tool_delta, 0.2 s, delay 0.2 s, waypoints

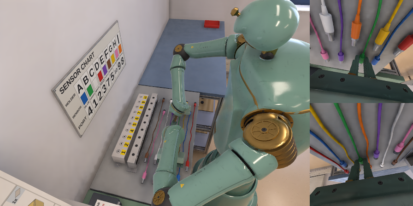R 114 816 717, 14 81 57, -97 0 24, 12. L 24 817 339, -10 91 -41, 97 0 -24, 14. Base. Camera 836, -3 72 70, 100 5 0

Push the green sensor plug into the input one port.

R491501478501500501488 L494498480502506496486 B500500500
